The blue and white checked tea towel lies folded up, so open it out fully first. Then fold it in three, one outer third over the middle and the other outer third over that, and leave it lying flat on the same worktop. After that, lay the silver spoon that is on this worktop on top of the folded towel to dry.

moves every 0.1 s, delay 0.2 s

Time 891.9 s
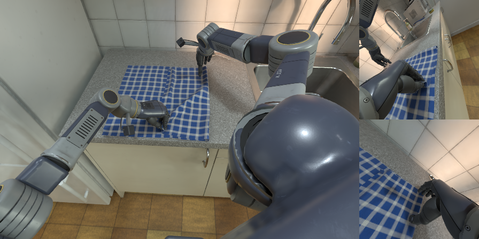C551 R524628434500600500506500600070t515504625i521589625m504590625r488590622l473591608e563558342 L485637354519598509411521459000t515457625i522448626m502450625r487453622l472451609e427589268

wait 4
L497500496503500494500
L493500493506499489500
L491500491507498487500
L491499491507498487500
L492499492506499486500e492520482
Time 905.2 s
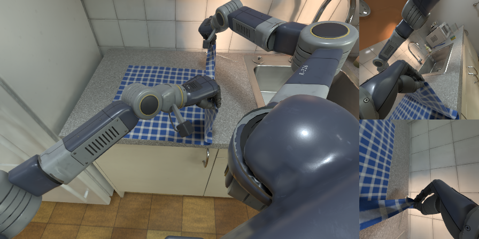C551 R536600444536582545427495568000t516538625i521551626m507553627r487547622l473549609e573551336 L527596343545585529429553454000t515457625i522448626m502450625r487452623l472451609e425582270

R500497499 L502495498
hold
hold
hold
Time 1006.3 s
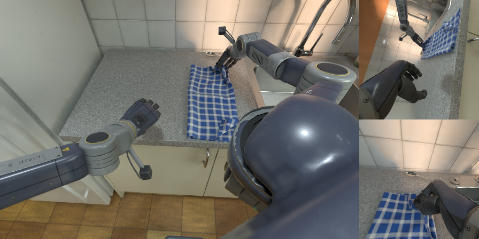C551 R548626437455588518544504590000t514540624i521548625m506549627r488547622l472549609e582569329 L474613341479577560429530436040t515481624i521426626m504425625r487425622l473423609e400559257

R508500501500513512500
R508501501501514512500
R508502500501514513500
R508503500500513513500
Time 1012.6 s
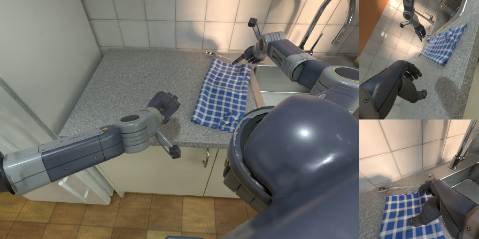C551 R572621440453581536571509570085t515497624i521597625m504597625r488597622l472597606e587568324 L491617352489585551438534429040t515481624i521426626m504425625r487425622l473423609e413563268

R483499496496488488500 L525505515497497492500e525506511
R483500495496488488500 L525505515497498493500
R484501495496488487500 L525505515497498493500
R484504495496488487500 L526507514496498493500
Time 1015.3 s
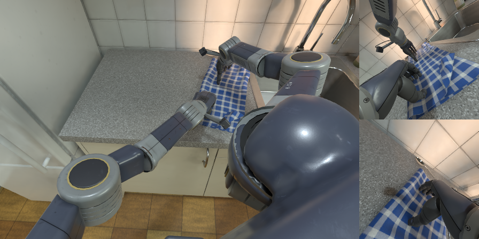C551 R548639434500600501519499598085t514497624i521597625m504597625r488597622l472598606e572566337 L529637374516593534461538416038t516479624i521426626m504425625r487425622l473423609e463579276

R485501498500499500500 L486502497
R485501498500499500500 L486502498500498501500t498505501
R485501499500498500500 L487502498e489496501
R490501499 L492502498
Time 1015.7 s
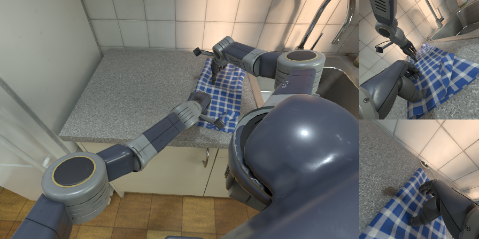C551 R542639434500600501518499598085t514497624i521597625m504598625r488597622l472598606e570566339 L525637374516593534462538416039t516479624i521426626m504425625r487425622l473423609e457579277

Rt501501500m500499500 Lt498506500
Rt501501501
hold
R498501499 L497502499
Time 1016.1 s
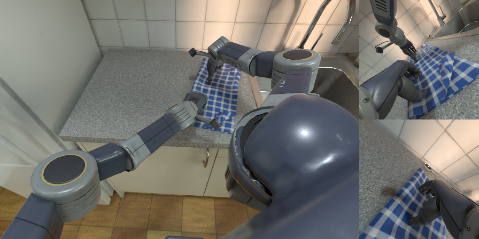C551 R538640434501600501516499599085t515497624i521597625m504597626r488597622l472598606e568567340 L521637373515593535463538415039t515479625i521426626m504425625r487425622l473423609e454578277

R490501499 L490502498500499500500
R481501498500499500500t501502500i500498500r500494500l500496502e492497504 L482502497500498500500
R471501498500497500500t501506501i500495501m500498500e488497506 L475502497500498500500t499505500
R465501498500497500500t501508501i500495501e483499509 L471503497500497500500
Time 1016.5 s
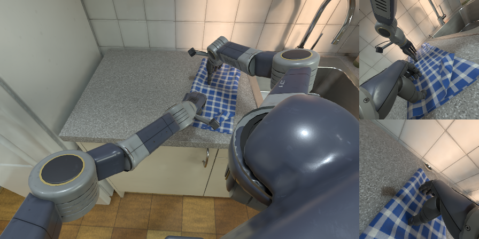C551 R537640434500600501516499599085t514497625i521597625m504597625r488597622l472598606e567566340 L520637373514593534464537415040t515481624i521426626m504425625r487425622l473423609e452578277

R462501498501497500500m500498500l500498501e481501510 L468503497500497500500
R462502498501497500500t501503500r500499500e480501509 L467502496500497500500t500505501
R461502498500497500500t501500500i501500500e478501508 L466502496500497500500
R460502498500497500500t501499500r500499500l500499500e476502508 L466502496500497500500
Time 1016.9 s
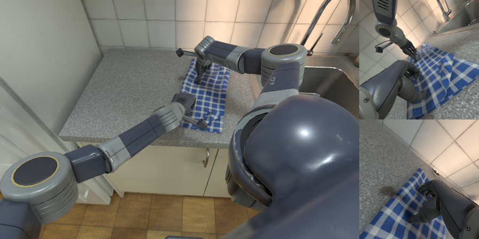C551 R525639434501600501512499599078t514501626i521593626m504595625r488592622l472594608e561565343 L510637373514593535467538414040t515481624i521426626m504425625r487425622l473423609e442579276

R460502498501497500500t501499500i500501500e476502507 L466503495500497500500
R461501498501497500500t502499500e476503506 L467503495500496500500
R460501497500497501500t502499500e474503506 L467503496500496501500
R460502497500497501500t502499500i500501500m500501500e473503505 L466503496500497501500t498504500
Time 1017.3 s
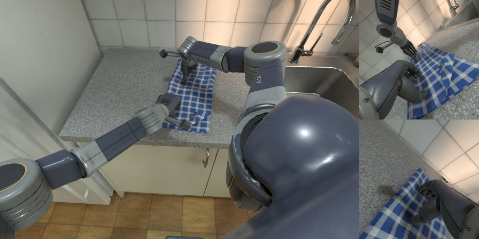C551 R508639433501600501508499600078t513500625i521592626m504595625r488591622l472592608e551566347 L496637372512593536470538412041t516482625i521426626m504425625r487425622l473423609e430579273

R460502497500497500500e470503504 L465503496500497500500
R460501497500497500500t501499500i500501499 L466503496500497500500
R460501497501497500500t501501500i500500499m500499500 L467503496500497500500
R462502497501497500500t501502500i500499500 L468503496500497500500
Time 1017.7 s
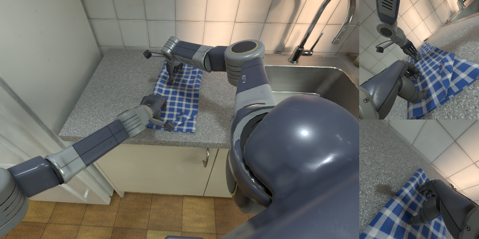C551 R489639432500600501503499600081t514498625i521594626m504596625r488591622l472592608e539567349 L481637370510593536475538411041t515481624i521426626m504425625r487425622l473423609e421580269

R466501497500497500500t501502500 L471503496500497501500
R471501497500498500500r500499500l500499501 L475503496500498501500
R476501498t501500500 L478503497500498500500e489495494
R481501498501498501500t501499500 L482502498500498500500e492495496
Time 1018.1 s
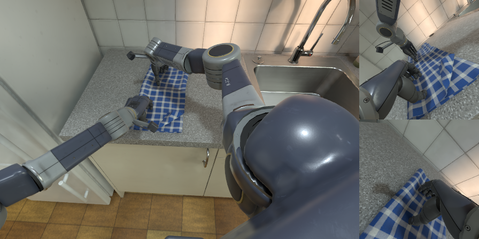C551 R473639432500600501498499600080t514499625i521593626m504595625r488591622l472592608e526569349 L468637369509593537479538410041t515481624i521426626m504425625r487425622l473423609e413580265

R489500499i500501500 L490501498t498504500
R497497499500500500500 L496498498
R501487499 L499489498
R504476500 L501479499t499501501
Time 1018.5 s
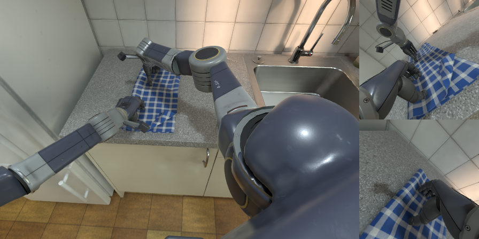C551 R466639431500600501496499600080t514499625i521593626m504595625r488590622l472591609e519570348 L461637369508593537481538409041t515481624i521426626m504425625r487425622l473423609e410578263

R513468502502500500500t500498500i500503500m500502500r500508500l500507497e518478504 L505473500498501501500t501497500
R524467504503501500500 L511474500496503501500
R537473508505501500500 L515484501494505502500
R545483510507502500500 L516495502493505503500
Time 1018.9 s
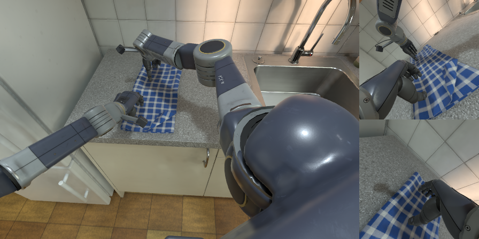C551 R468631432500600502496498600082t515498625i521595626m504595625r488591622l472592608e524564349 L461629368507593536481536409043t513484625i521426626m504425625r487425622l473423609e409572264

R549487511507502500500 L518498503492506503500
R548487511507502500500e537491495 L519500502492506503500
R548487512507502500500e534491493 L519501501492506503500
R548488511507502500500e533493491 L519502501492506503500
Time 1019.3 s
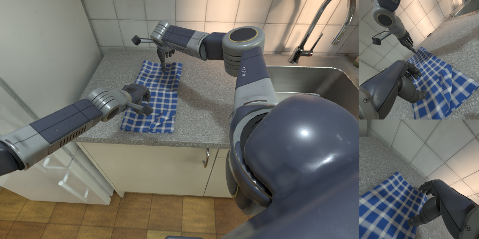C551 R486621436500599511499489599085t514496625i521597626m504597625r488598622l473598606e541559349 L468625369506597525472526408041t514481624i521426626m504425625r487425622l473423609e415562269

R549487511507502500500e531495491 L519502502492506503500
R549487511507502500500e529497490 L519502502493506503500
R548488512507501500500e526496489 L518503501494506502500
R547489512507501500500e523499490 L516506499494505502500
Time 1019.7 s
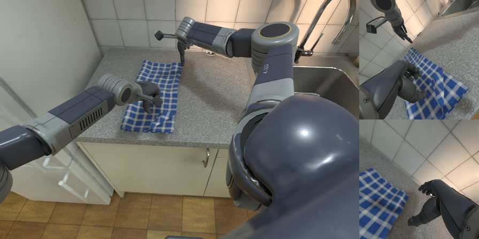C551 R507615443501598522502478598085t514496625i521597626m504597625r488598622l472598606e556555345 L476625370503599512463513408041t514481624i521426626m504425625r487425622l473423609e425564274

R543490511506502500500e519500490 L512507498495504502500
R539493510505502500500e514503493 L510508496497503501500
R535494509505501500500e512503494 L508508497498502501500
R529495507505501500500e509502496 L506507497498501501500
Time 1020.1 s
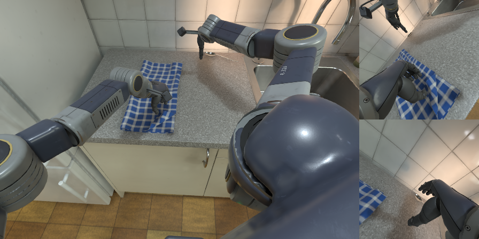C551 R527610449501595532504468595085t514496625i521597626m504597625r488598622l473598606e566554341 L483627370501600503455503411041t514481624i521426626m504425625r487425622l473423609e435566277

R517497503 L504504497
R505499500
hold
L499500499
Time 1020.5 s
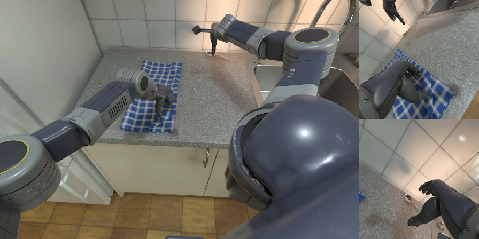C551 R540608452502593537505463593085t514496625i521597626m504597625r488598622l472598606e570555339 L486630369500600500454500411041t514481624i521426626m504425625r487425622l473423609e439567278

R500500498 L500501499
L500506499
L499511499
L498513498
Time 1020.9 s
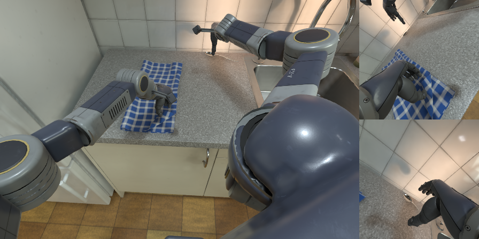C551 R540608452502593537505463593085t514496625i521597626m504597625r488598622l472598606e570555339 L486630369500600500454500411041t514481624i521426626m504425625r487425622l473423609e439567278

L498513498
L499513498
L499513498
hold
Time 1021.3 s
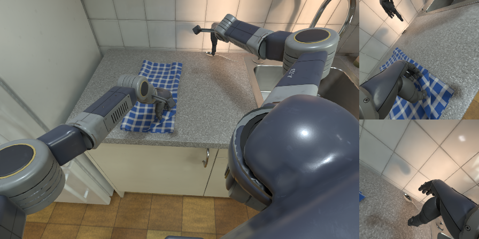C551 R540608452502593537505463593085t514496625i521597626m504597625r488598622l472598606e570555339 L485635369500600500454500411041t514481624i521426626m504425625r487425622l473423609e440570277

L500502499
hold
hold
Lt501496500i500505500m500504500r500505500l500505500
